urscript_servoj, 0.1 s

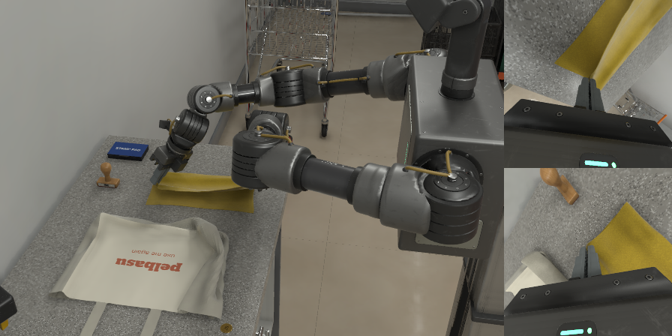R joints 71 19 -66 54 -57 -35 -47, 771 -203 969, 53 5 -84, -41 -86 -30, 3. L joints 87 -16 -105 78 -52 -21 -144, 500 -211 978, 32 -40 -86, 49 -71 51, 1. Torso joints 830. Camera 239 1149 1969, 16 -81 -56, -98 -18 -1
servoj([1.2314, 0.3232, -1.1519, 0.9356, -0.9930, -0.6142, -0.8230]) # right
rq_move(249) # right
servoj([1.5142, -0.2776, -1.8331, 1.3688, -0.9134, -0.3605, -2.5166]) # left
rq_move(252) # left
set_torso([0.830])

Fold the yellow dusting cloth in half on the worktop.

servoj([1.2188, 0.3233, -1.1544, 0.9454, -0.9706, -0.6159, -0.8231]) # right
rq_move(242) # right
servoj([1.5076, -0.2724, -1.8350, 1.3680, -0.9216, -0.3519, -2.5079]) # left
rq_move(255) # left
